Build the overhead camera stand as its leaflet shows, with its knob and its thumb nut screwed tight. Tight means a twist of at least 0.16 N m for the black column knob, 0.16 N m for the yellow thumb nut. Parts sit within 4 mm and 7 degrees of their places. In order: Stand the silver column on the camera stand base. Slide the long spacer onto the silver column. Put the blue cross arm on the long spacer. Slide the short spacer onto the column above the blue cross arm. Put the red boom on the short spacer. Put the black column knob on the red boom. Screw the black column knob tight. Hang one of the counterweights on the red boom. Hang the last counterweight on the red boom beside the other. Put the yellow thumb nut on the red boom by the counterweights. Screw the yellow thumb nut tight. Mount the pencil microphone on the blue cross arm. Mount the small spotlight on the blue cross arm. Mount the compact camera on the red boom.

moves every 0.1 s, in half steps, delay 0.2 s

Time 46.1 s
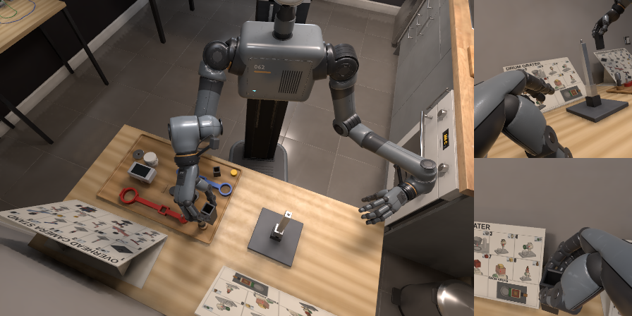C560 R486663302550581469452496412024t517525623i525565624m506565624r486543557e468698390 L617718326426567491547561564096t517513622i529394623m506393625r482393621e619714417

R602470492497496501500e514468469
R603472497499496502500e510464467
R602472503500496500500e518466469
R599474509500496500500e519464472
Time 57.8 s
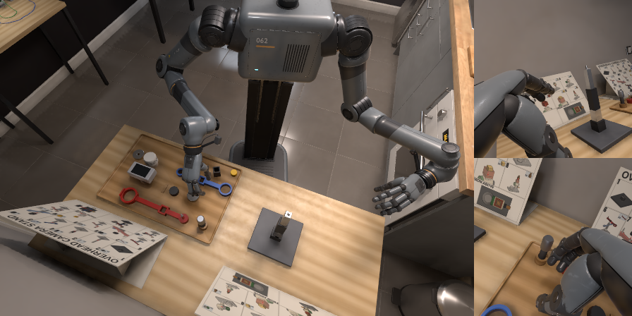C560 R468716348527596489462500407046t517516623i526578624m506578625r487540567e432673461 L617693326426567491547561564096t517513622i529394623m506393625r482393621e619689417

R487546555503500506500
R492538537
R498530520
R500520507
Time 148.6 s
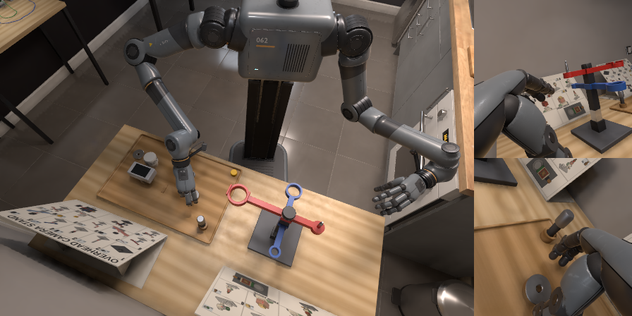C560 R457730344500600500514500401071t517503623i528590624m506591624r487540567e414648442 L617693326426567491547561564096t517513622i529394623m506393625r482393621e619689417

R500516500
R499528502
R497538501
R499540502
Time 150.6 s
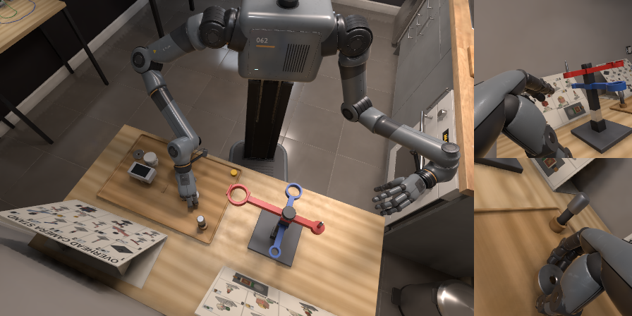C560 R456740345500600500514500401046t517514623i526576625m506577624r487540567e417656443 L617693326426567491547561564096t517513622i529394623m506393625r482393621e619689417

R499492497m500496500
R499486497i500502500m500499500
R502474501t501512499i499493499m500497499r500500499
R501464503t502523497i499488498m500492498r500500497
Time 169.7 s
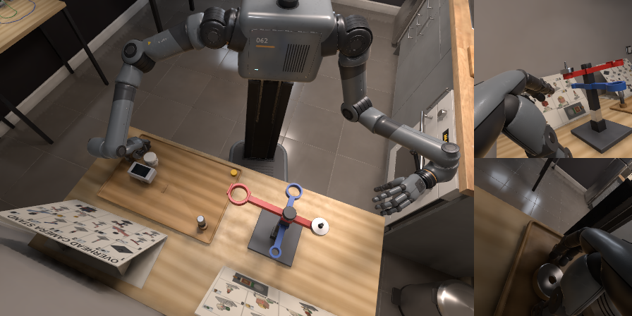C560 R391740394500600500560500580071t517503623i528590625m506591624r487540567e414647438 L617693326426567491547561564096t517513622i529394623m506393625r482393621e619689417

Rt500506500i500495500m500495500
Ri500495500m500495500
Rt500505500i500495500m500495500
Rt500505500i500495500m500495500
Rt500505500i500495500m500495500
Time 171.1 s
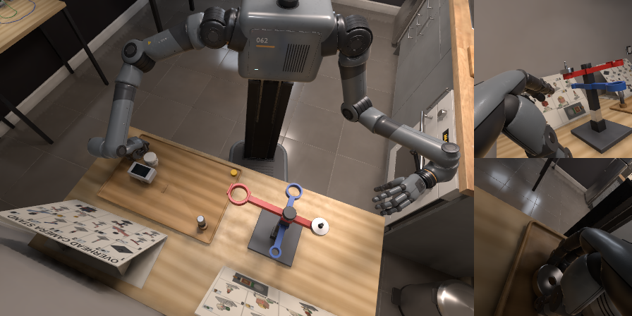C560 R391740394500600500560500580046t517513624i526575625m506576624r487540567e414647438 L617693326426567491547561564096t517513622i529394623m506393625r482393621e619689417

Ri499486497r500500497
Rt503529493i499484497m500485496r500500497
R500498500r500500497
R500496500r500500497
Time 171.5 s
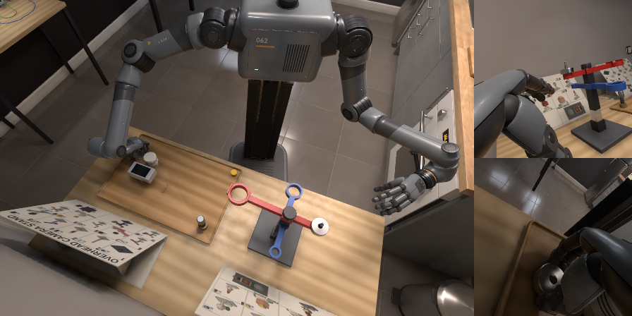C560 R391740394500600500560500580041t516517623i526575624m506575624r487540562e414647438 L617693326426567491547561564096t517513622i529394623m506393625r482393621e619689417

R500492500
R500486500i499485497r500501497e494484499
R500474500
R498462499
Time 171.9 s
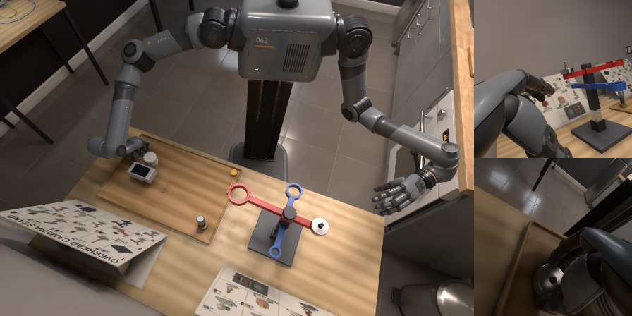C560 R391740394500600500560500580041t516517624i526574625m506575624r487540560e413646438 L617693326426567491547561564096t517513622i529394623m506393625r482393621e619689417

R499464502t504529493r500501499
R499472502
R501484503
hold
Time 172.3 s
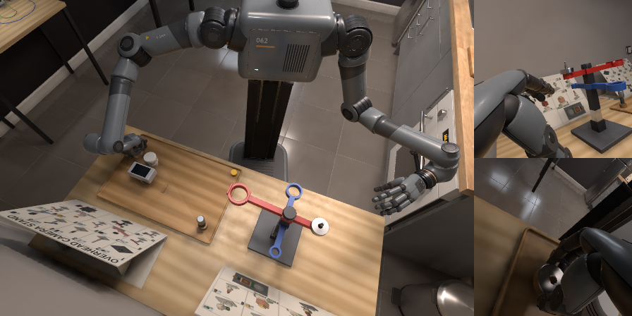C560 R391733394500600499560500580041t516517624i526574625m506575624r487542557e411641440 L617693326426567491547561564096t517513622i529394623m506393625r482393621e619689417

hold
hold
hold
R505486499
R514472496500502500500
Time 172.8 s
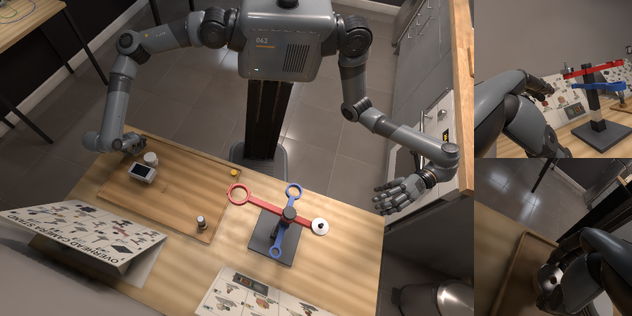C560 R391732394500600500560500580041t517517624i526574625m506575624r487542557e411640440 L617693326426567491547561564096t517513622i529394623m506393625r482393621e619689417

R526448492500506500500
R538428490500510500500
R550414485500510500500
R559412481501510498500
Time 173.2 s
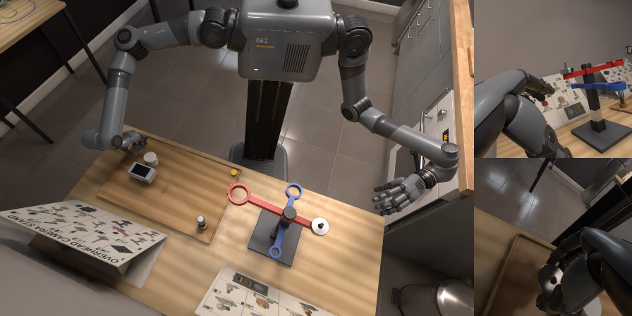C560 R396722392500600499563501577041t517517624i526574625m506574624r487542557e410632443 L617693326426567491547561564096t517513622i529394623m506393625r482393621e619689417

R566416473501512498500
R571422469501512498500
R575428467501512498500
R577434463501512498500
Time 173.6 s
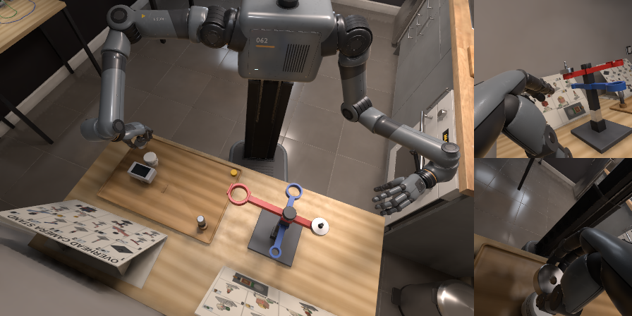C560 R410704387500600500569501572041t517517624i526574625m506574624r487542557e410618444 L617693326426567491547561564096t517513622i529394623m506393625r482393621e619689417

R580440458501512498500
R583442456501510498500
R584446454500510500500e498512483
R583450456500512500500
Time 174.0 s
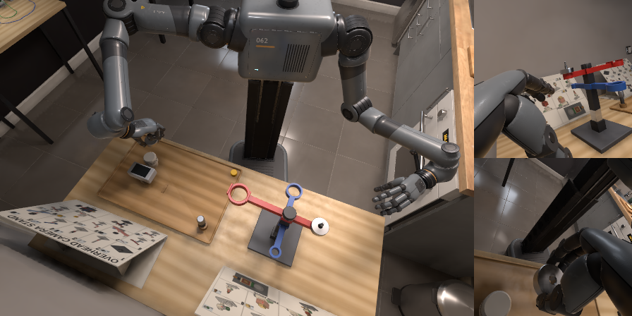C560 R427690379500600500575500566041t517517624i526574625m506574624r487542557e410615442 L617693326426567491547561564096t517513622i529394623m506393625r482393621e619689417

R586456455499512497500
R588460452499512497500
R586462451500512500500
R587462449500510500500
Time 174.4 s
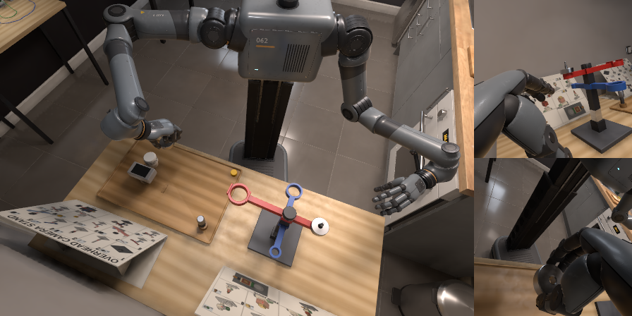C560 R444682370500600500580500560041t517517624i526574625m506574624r487542557e410623435 L617693326426567491547561564096t517513622i529394623m506393625r482393621e619689417

R590466448499510497500
R590470448499512497500
R589474450498512499500
R592476449498512499500e528524428
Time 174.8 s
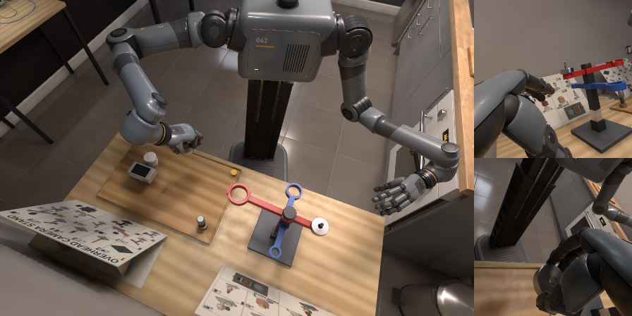C560 R463674359500600501584500554041t517517624i526574625m506574624r487542557e413633421 L617693326426567491547560564096t517513622i529394623m506393625r482393621e619689417

R591476446498512499500e534520425
R590474444500512500500e540516424
R593476443500512500500e547514423
R593480443498512499500e552510426
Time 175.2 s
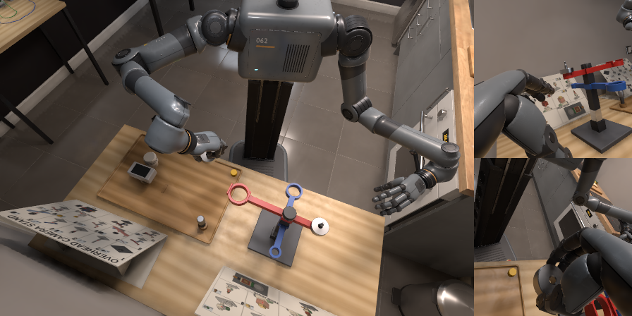C560 R485668346499600502589500545041t517517624i526574625m506574624r487542557e420637404 L617693326426567491547561564096t517513622i529394623m506393625r482393621e619689417

R591482442499512497500e554504430
R591482442499512497500
R590484441498512499500
R588484440498510499500
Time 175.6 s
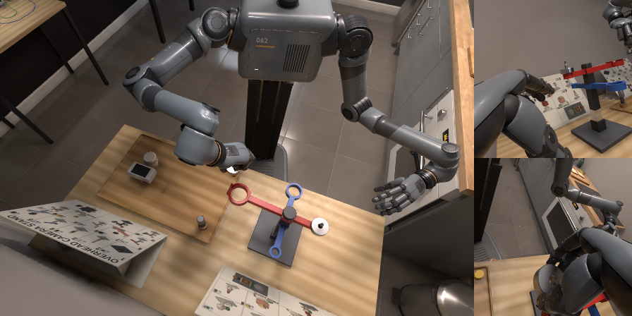C560 R503665335500600502592499538041t517517624i526574625m506574624r487542557e433639388 L617694326426567491547561564096t517513622i529394623m506393625r482393621e619690417

R588484440497512498500
R588484440497512498500
R586486439498512499500
R586486439498512499500
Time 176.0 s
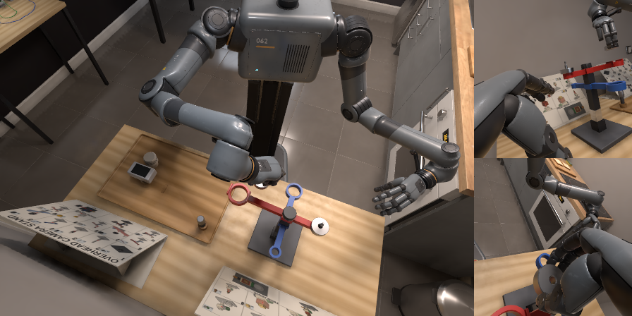C560 R523661322500600502595499530041t517517624i526574625m506574624r487542557e449636376 L617694326426567491547560564096t517513622i529394623m506393625r482393621e619690417

R584490438498512499500
R582492434498512499500
R577494434498512499500
R574496436497510498500
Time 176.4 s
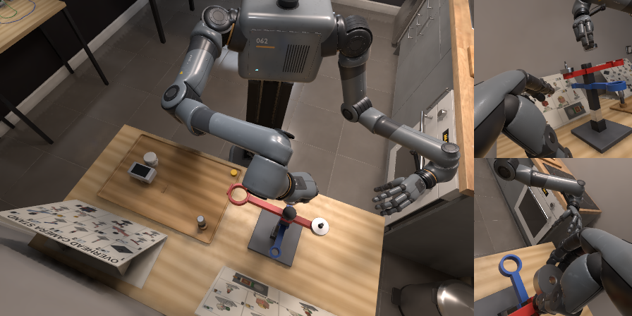C560 R542659309500600503598499522041t517517624i526574625m506574624r487542557e470630367 L617693326426567491547561564096t517513622i529394623m506393625r482393621e619690417

R560504449497508498500
R542512464497506501500
R519518479497504501500
R504518489
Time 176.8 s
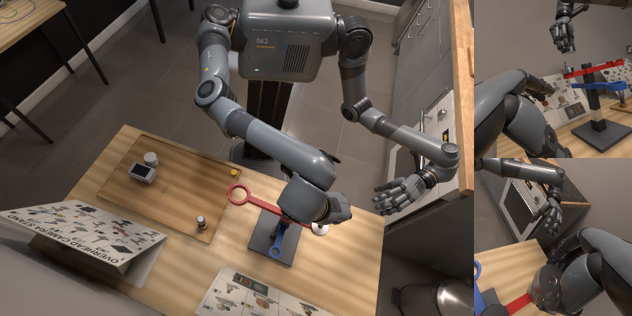C560 R557659297501600503599499516041t517517624i526574625m506574624r487542557e493621366 L617694326426567491547561564096t517513622i529394623m506393625r482393621e619690417

R496514495
R495508497
hold
R500500500
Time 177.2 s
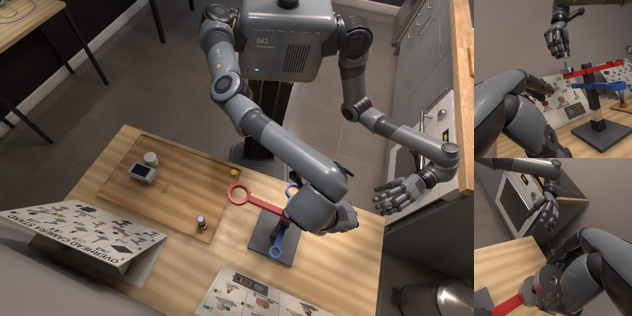C560 R559663295500600502599499515041t517517624i526574625m506574624r487542557e496621367 L617693326426567491547561564096t517513622i529394623m506393625r482393621e619690417

hold
hold
R499500502
R498502503497500501500
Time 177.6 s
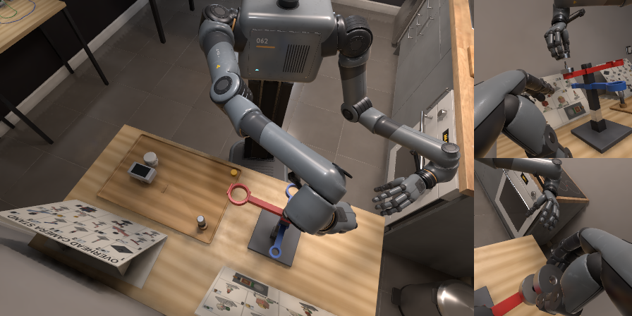C560 R559663295500600502599499515041t517517624i526574625m506574624r487542557e496622367 L617694326426567491547561564096t517513622i529394623m506393625r482393621e619690417

R500506504
R500510504497500501500
R501514503
R501516503e493506500
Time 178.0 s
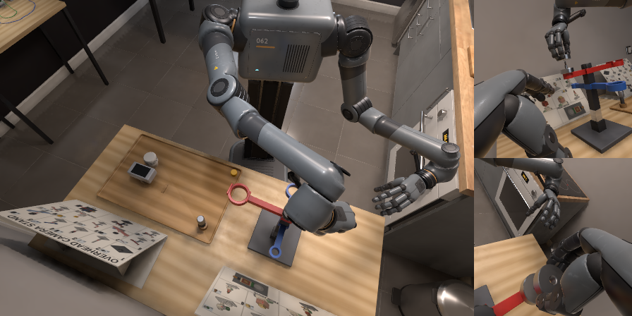C560 R559664296500600500599500515041t517517624i526574625m506574624r487542557e493624366 L617693326426567491547561564096t517513622i529394623m506393625r482393621e619690417

R501514503e492504502
R501514503e492504502
R501512503e496506502
R499510502
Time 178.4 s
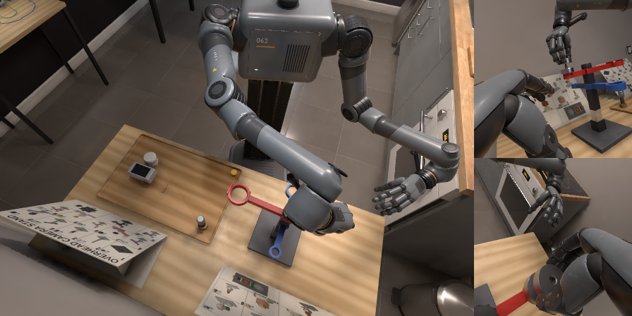C560 R559668296500600500599500514041t517517624i526574625m506574624r487542557e492625366 L617693326426567491547561564096t517513622i529394623m506393625r482393621e619689417

R500508500
R500508500
R500506500
R500504500
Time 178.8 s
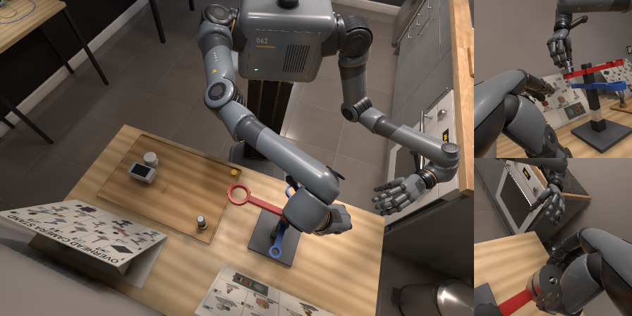C560 R559671296500600500599500515041t517517624i526574625m506574624r487542557e492627366 L617694326426567491547561564096t517513622i529394623m506393625r482393621e619689417

R500502500
hold
R500498500
hold
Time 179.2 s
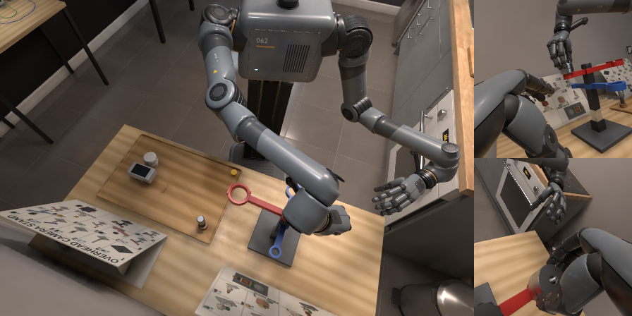C560 R559672296500600500599500515041t517517624i526574625m506574624r487542557e493627366 L617693326426567491547561564096t517513622i529394623m506393625r482393621e619689417

hold
Rt503523495i499489498m500489497r500501499
Rt501508499i500496499m500496499r500501500
Rt500499500i500501500m500501500r500499500
Rt500499500i500501500m500501500r500499501
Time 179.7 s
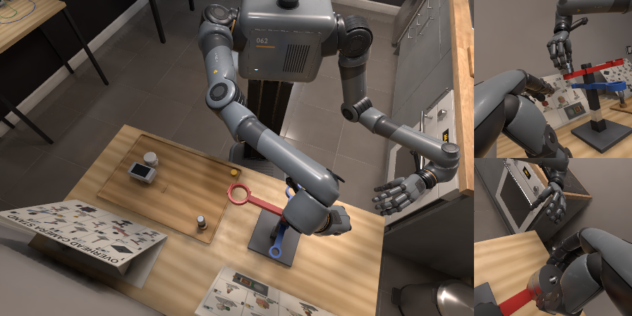C560 R559672296500600500599500515041t517516624i526574625m506575624r486542557e493627366 L617694326426567491547561564096t517513622i529394623m506393625r482393621e619689417

Rt500499500i500502500m500502500
Rt500498500i500502500m500502500
Rt500495500i501506500m500505500r500500501
Rt500495500i501507500m500507500r500499505
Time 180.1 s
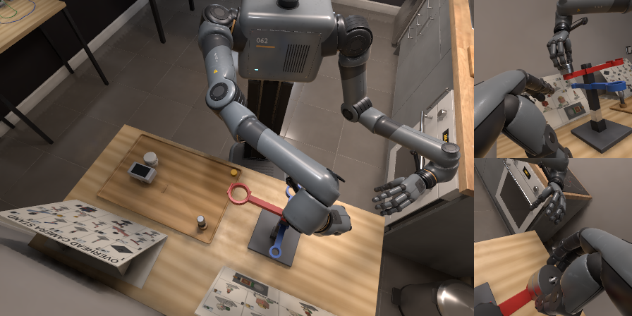C560 R559672296500600500599500515048t517513624i526577625m506578625r487542557e493627366 L617693326426567491547561564096t517513622i529394623m506393625r482393621e619689417

Rm500505500r500499505
R500502500t500499500r500499506
R500500500t500499500i500502500m500502500r500500505
R499492502t500493500i501507500m500507500
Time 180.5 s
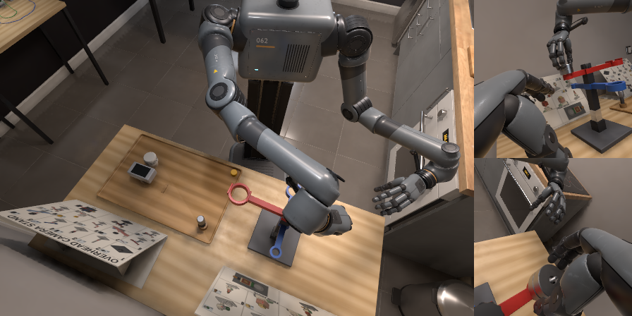C560 R559672296500600500599500515058t517509624i527583625m506584625r487540563e493627366 L617693326426567491547561564096t517513622i529394623m506393625r482393621e619689417

R499482502i501507500m500507500r500500502
R497466505500502500500
R492452514
R479450529500506500500
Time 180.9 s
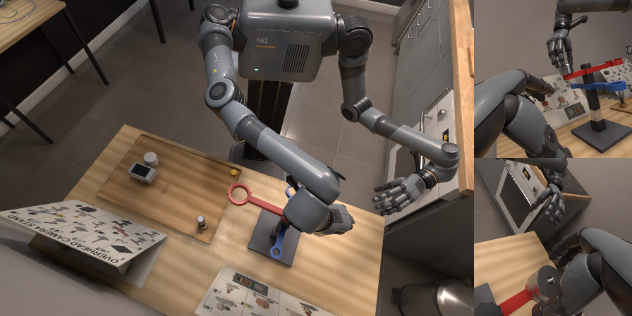C560 R559668296500600500599500514071t517503624i528590625m506590625r487540567e491626366 L617694326426567491547561564096t517513622i529394623m506393625r482393621e619689417

R463458544500508500500t500503500i500498500m500497500
R446482561501510498500t500508500i499492500m500491500
R437506572501512498500t500512500i499488500m500488500e378538527
R434530578503514499500t500511500i499489500m500488500
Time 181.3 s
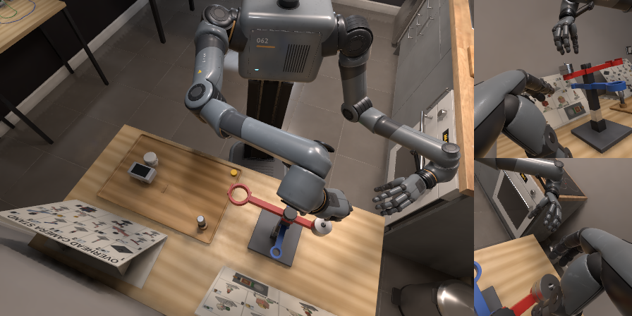C560 R552659305500600499600500508065t517506624i527588625m506587625r487540567e472630367 L617694326426567491547561564096t517513622i529394623m506393625r482393621e619689417

R437546577503512499500t500510500i499490500m500493500
R442556573502512501500t500507500i500495500m500495500
R447558568502512501500t500502500i500496500m500496500
R446562566503512499500t500502500
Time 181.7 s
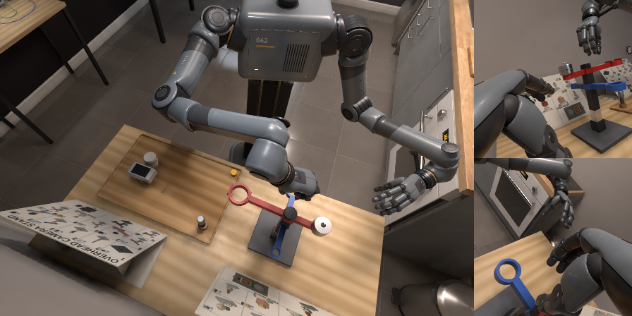C560 R538668321500600499600500498040t517518624i526575625m506575625r487540567e449639377 L617693326426567491547561564096t517513622i529394623m506393625r482393621e619689417

R444566565503512499500t500505499i500495499m500497499r500500499
R447568564502514501500t500501500i500499500m500499500r500500501
R450568563502514501500t500501500m500501500r500500501
R452568563500512500500t500499500
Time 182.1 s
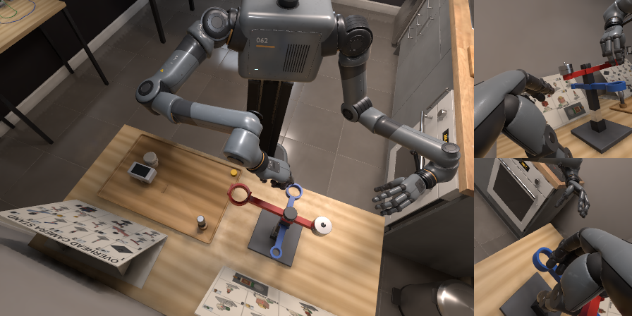C560 R526682335500600499599500488033t517522623i526571624m506572624r487540566e433647392 L617693326426567491547561564096t517513622i529394623m506393625r482393621e619689417

R453570561500512500500i500501500m500501500
R451572562502512501500r500500499
R448574562502512501500
R451574562500512500500
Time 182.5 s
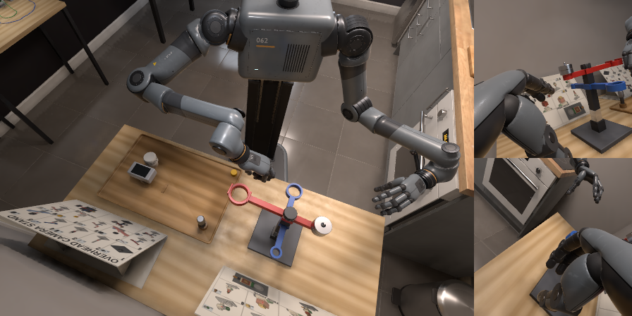C560 R514699351500600500597500478035t517521623i526572625m506573624r487540567e422650409 L617693326426567491547561564096t517513622i529394623m506393625r482393621e619689417

R454572559500512500500
R455572557500514500500
R456570556500512500500
R460562549500510500500
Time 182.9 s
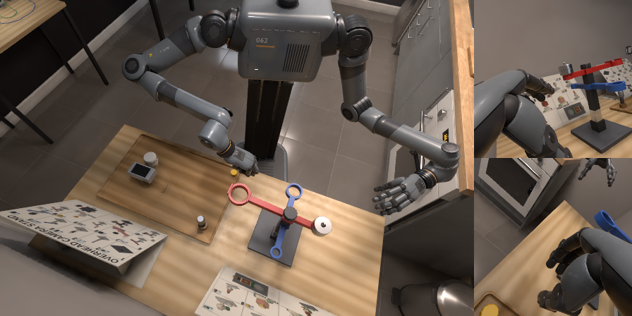C560 R505714362500600500595500469035t517521623i526573625m506573624r487540566e416649426 L617693326426567491547561564096t517513622i529394623m506393625r482393621e619689417

R467554541500508500500
R481542526
R491530511502502501500
R498518503
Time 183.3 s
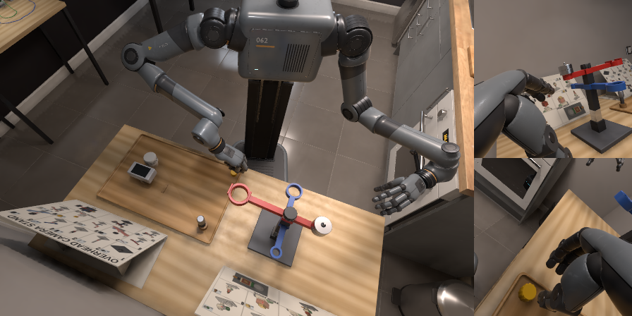C560 R497726371500600500593500464035t517521623i526573625m506573624r487540566e414648436 L617693326426567491547561564096t517513622i529394623m506393625r482393621e619689417

R499508502
R499502502
hold
R500500500
